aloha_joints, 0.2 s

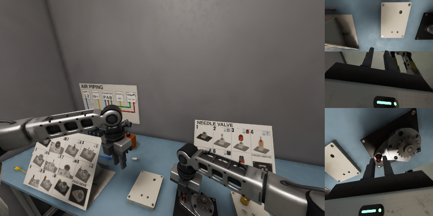R joints 78 -10 -97 62 82 -80 74, 430 119 78, 0 0 -100, 0 -100 0, 23. L joints 92 86 -88 124 92 -93 38, 329 359 213, 0 0 -100, 0 -100 0, 30. Torso joints 468. Base. Camera 121 46 564, 82 47 -33, 49 -87 0
[1.604, 1.508, -1.532, 2.161, 1.610, -1.630, 0.656, 0.27, 1.360, -0.183, -1.695, 1.083, 1.423, -1.398, 1.294, 0.20, 0.468, 0.000, 0.000, 0.000]

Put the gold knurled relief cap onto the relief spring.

[1.604, 1.505, -1.532, 2.161, 1.610, -1.630, 0.658, 0.27, 1.399, -0.131, -1.661, 1.132, 1.443, -1.437, 1.280, 0.40, 0.468, 0.000, 0.000, 0.000]
